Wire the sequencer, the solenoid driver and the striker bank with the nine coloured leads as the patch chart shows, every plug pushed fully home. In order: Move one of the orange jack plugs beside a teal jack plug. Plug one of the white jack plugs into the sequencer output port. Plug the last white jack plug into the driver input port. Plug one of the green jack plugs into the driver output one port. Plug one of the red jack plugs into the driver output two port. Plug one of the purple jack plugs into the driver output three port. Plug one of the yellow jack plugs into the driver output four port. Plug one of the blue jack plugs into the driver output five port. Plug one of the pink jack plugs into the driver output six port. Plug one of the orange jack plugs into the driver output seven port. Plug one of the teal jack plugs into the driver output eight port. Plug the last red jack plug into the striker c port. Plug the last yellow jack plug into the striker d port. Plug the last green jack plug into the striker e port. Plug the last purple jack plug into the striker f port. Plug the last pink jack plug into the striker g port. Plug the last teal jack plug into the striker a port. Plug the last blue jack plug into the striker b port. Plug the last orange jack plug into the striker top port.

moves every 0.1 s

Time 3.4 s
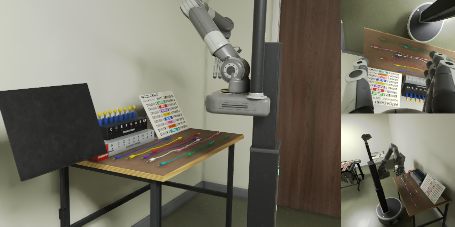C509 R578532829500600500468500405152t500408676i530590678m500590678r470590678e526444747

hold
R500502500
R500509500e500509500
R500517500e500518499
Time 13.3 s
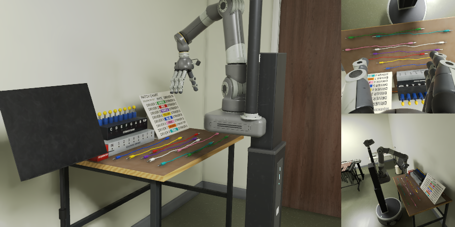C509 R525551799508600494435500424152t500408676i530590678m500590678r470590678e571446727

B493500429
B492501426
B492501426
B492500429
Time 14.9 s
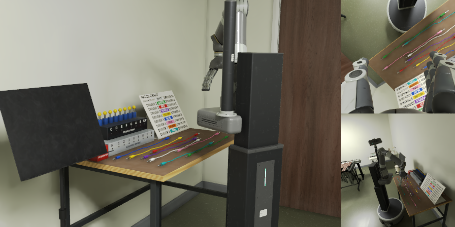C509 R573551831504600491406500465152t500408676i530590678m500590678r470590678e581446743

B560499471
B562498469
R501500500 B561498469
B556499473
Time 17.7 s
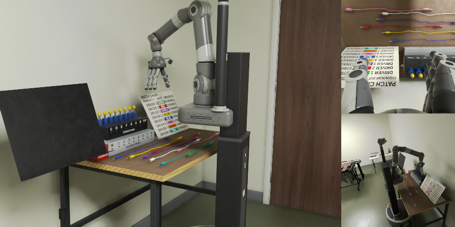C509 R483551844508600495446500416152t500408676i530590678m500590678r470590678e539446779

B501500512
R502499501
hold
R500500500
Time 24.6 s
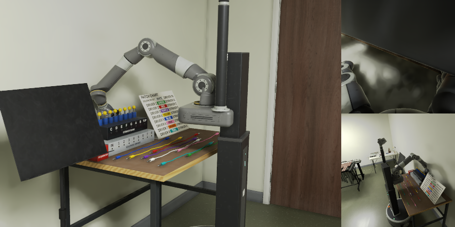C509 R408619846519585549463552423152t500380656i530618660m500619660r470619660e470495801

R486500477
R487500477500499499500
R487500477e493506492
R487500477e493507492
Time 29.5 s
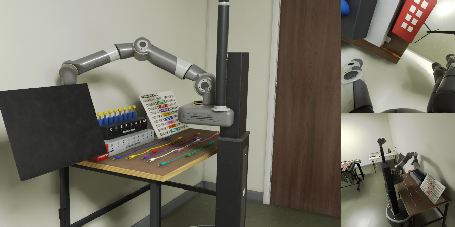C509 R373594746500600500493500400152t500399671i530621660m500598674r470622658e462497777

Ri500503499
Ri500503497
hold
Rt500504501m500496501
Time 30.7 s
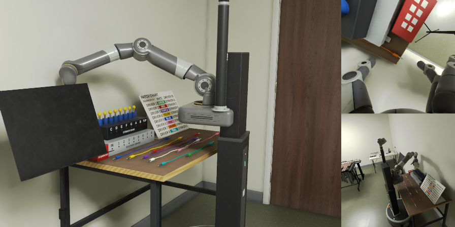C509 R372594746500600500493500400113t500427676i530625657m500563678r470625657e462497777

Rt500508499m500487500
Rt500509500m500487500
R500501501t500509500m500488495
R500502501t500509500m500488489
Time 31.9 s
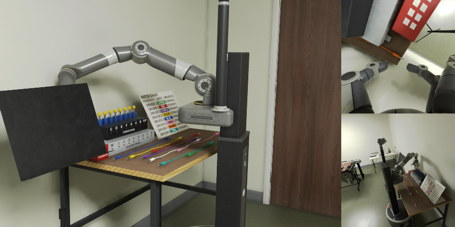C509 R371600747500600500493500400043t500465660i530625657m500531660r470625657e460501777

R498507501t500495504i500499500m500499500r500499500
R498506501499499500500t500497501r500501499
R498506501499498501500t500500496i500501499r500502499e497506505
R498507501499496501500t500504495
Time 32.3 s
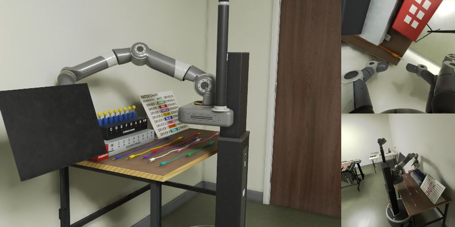C509 R370602748500600499494499400043t500463661i530620661m500530660r470625656e459503778

R498508501499495500500t500504497m500501500
R497508501499494500500t500504499i500502498m500492497r500497502
R497508501499494500500t500502499i500503497m500501500r500499500
R498507502499495500500t500501500
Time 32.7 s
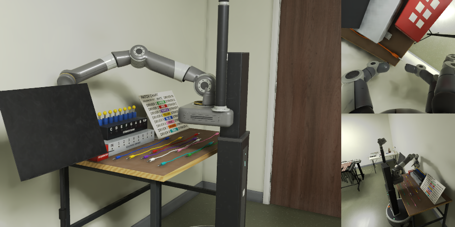C509 R369606748500600498504498400037t500467658i530621660m500527659r470623658e458507779

R498508501499495500500
R497508501499494501500i500504496
R497508501499494500500r500501500
R498509501499495500500
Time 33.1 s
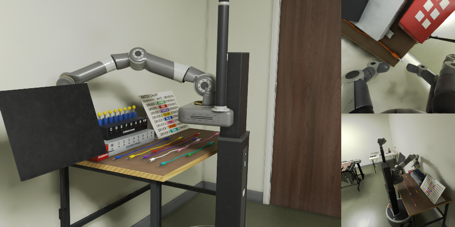C509 R367610749500600496512496401040t500467658i530622660m500531660r470626656e457510780

R498509501499495500500i500505496
R498508501499495500500
R498508501499494500500i500503497
R497509501499494500500
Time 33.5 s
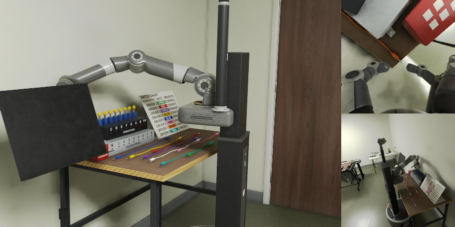C509 R366614749501600495521495402040t500467658i530625656m500531660r470625657e456514780

R497509501499494500500
R497509501499494500500
R497509501499495500500
R497509501499496500500
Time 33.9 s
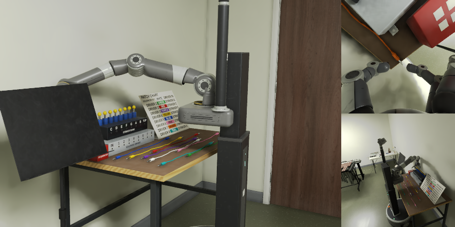C509 R365618749502600493529493405040t500467658i530625656m500531660r470625657e454518780

R498508500
R498506500500499500500
R498504501
hold
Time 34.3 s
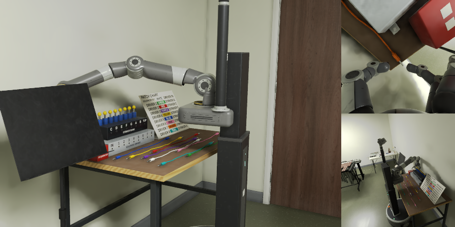C509 R364621750502600493531493405040t500467658i530625656m500531660r470625657e454521779

hold
hold
R500508500t500499500m500501500
R500517500
R500522500
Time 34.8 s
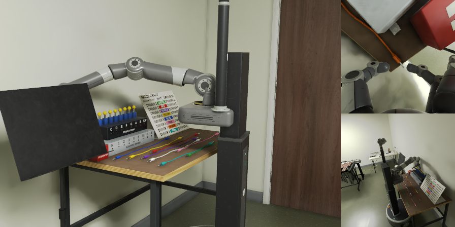C509 R364624750502600493531493405041t500467658i530625656m500531660r470625657e453524778

R500521500
R501519500
R500515500
R500511499
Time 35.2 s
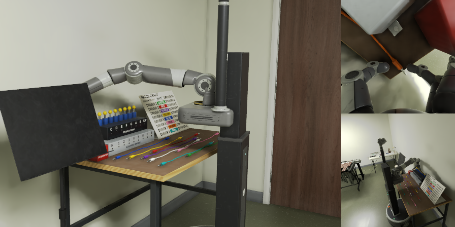C509 R364633750502600493531493405042t500467658i530625656m500531660r470625657e452529778

R500507499t500505500m500496500
R500504500t500506500m500495500
R501504500m500495500
R501504499m500495500
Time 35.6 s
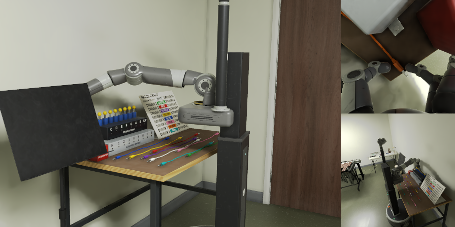C509 R364634750502600494530493405033t500471657i530625656m500527660r470625657e452530778

Rm500495500
Rt500502501m500495500
Rt500497501m500495500
Rm500495500
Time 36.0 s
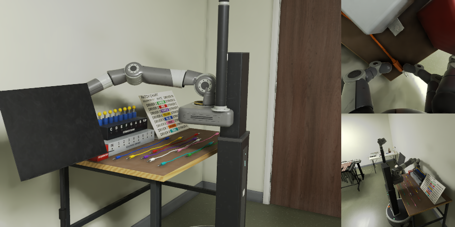C509 R364634750501600494530494405026t500473657i530625656m500522660r470625657e452530778

Rm500495500
Rm500495500
Rm500495500
Rm500495500
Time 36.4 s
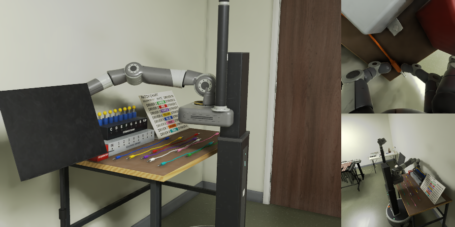C509 R364634750502600494531494405022t500471657i530625656m500516660r470625657e452530777

Rm500495500
Rm500495500
Rm500495500
Rm500495500
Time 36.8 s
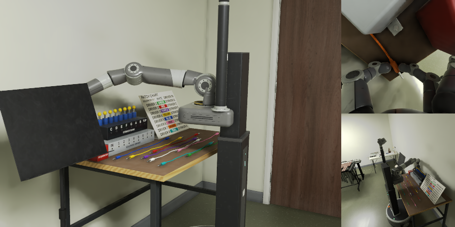C509 R364634750502600494531494405016t500471657i530625656m500511660r470625657e452530777

R501502500t500506500i500498502m500495497r500499501
R501497500t500512497i500493506m500486491r500496503
R501491500t500519492m500479483r500492506
R500482500t500517491i500492506m500479484r500492506
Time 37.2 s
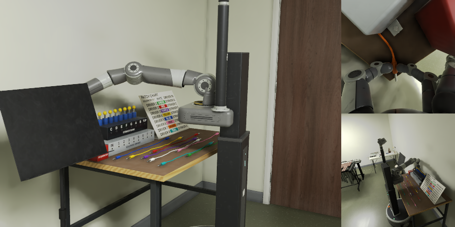C509 R364633750502600493531493405007t500476657i530620661m500506658r470620661e452528778

R500476500t500519491i500492506m500476483r500492506
R500479500i500492506r500492506
R500484500i500492505m500475483r500492505
R501492500i500492505m500474481r500492505
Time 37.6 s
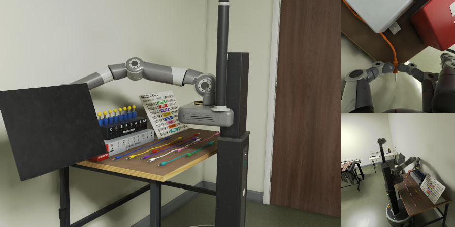C509 R364624749502600493531493405005t500478657i530611668m500507659r470611667e453523778

Ri500492505r500492505
Ri500492505r500492505
Ri500492505r500492505
R500497500i500493503r500492504
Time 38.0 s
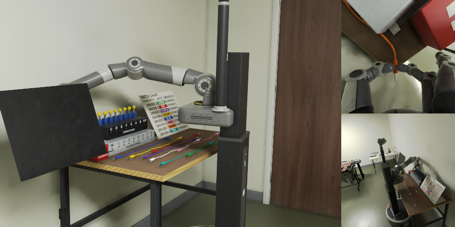C509 R364623749502600493531493405005t500478657i530601673m500507660r470601673e453522778

R500484500e502493503
R500470501
R502456504i500498501r500498501
R505448508499500500500
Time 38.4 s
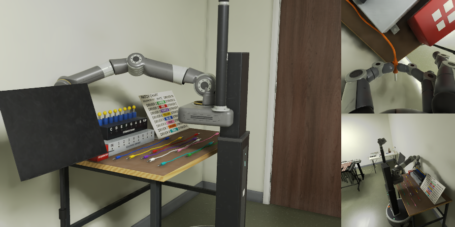C509 R364611750502600493531493405005t500478657i530596675m500507660r470596676e455515780

R511446518497500501500
R516450527496500502500
R519453534495500504500
R521455535495501505500e537460540
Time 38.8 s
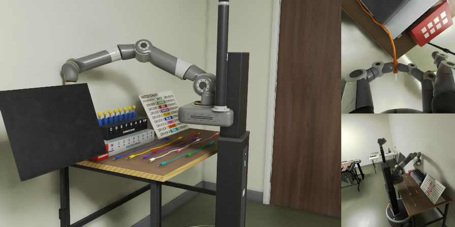C509 R370589761497599488531490406005t500478657i530595676m500507660r470595676e466497792

R522455536494501506500
R522456536494501507500
R521456536494502507500
R521456535494502506500
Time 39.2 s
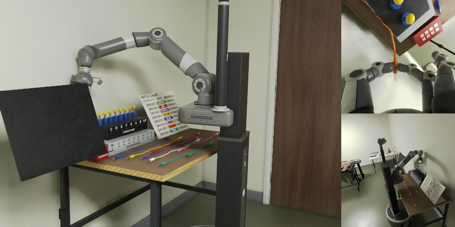C509 R380569776485597480531486406005t500478657i530595676m500507660r470595676e485481807

R521457536494502506500
R521457536494503506500
R521456536494504507500
R520456535494503507500e542486516
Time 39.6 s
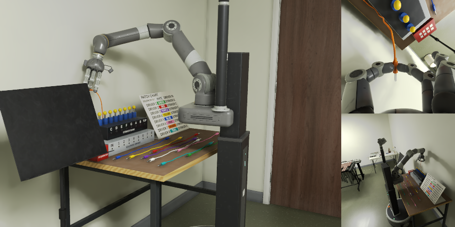C509 R389550792474593473528481406005t500478657i530595676m500507660r470595676e504470815

R520456536494503507500
R520457536494503507500t500517490m500475482
R521456535494504507500
R521456535494504506500
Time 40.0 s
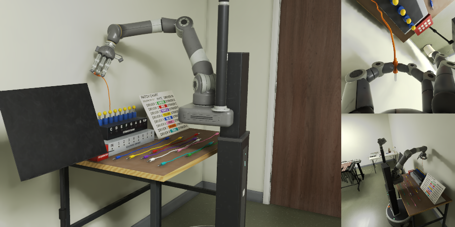C509 R398530807462587468525476406005t500478657i530595676m500507660r470595676e522465819

R520457536494504507500
R520457536494504507500
R520456535495504507500
R519454532496504508500
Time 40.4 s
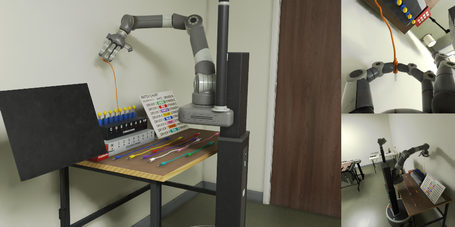C509 R406511823451579464522472407005t500478657i530595676m500507660r470595676e535463820

R515451526496504509500
R511447518497504509500
R505444509498505509500
R501442502498505508500
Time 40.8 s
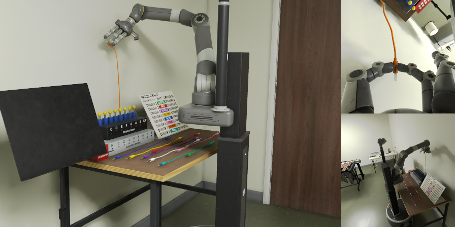C509 R411487831438570465520471406005t500478657i530595676m500507660r470595676e543460818

R500440499499503505500
R499441500499502502500
R499444500499502500500
R499449500500501500500
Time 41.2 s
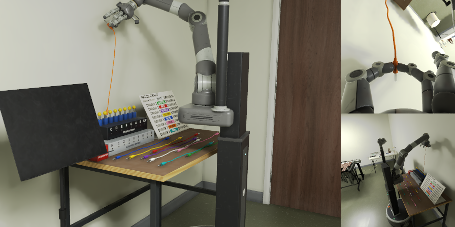C509 R411461831433567466517470406005t500478657i530595676m500507660r470595676e537459815

R499456500
R499464500
R499473500
R499480500
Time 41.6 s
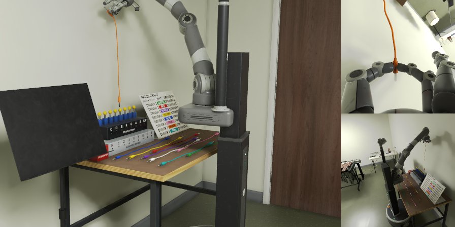C509 R411444831433566467517470406005t500478657i530595676m500507660r470595676e522461813

R499490500
hold
hold
hold
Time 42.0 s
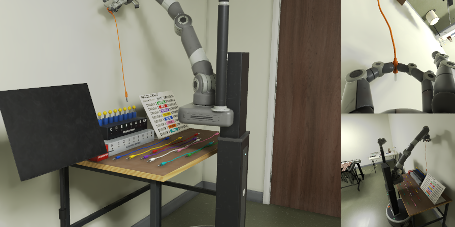C509 R411442831433566467517470406005t500478657i530595676m500507660r470595676e517463813

hold
hold
hold
R500500500
